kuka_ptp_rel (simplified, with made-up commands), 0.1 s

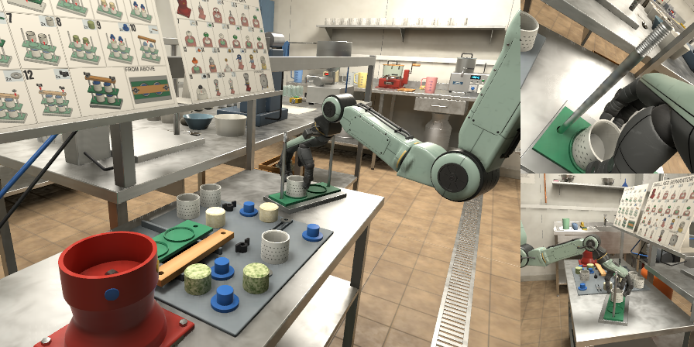R joints 41 9 101 -2 -73 0, 513 -356 74, -1 -2 -100, 75 -66 1, 56, tips 20 17 149, 31 92 150, 8 92 150, -13 50 68. Torso joints 680. Base. Camera 424 715 442, 17 -93 -31, -98 -19 4

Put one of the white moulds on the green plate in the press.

PTP_REL {A1 0.00, A2 0.19, A3 0.79, A4 0.01, A5 -0.97, A6 -0.04}
GRIP(57.7)
SET_thumb({thumb_x 0.0, thumb_y -1.5, thumb_z 0.0})
SET_index({index_x 0.2, index_y 1.8, index_z 0.1})
SET_middle({middle_x 0.0, middle_y 1.8, middle_z 0.0})
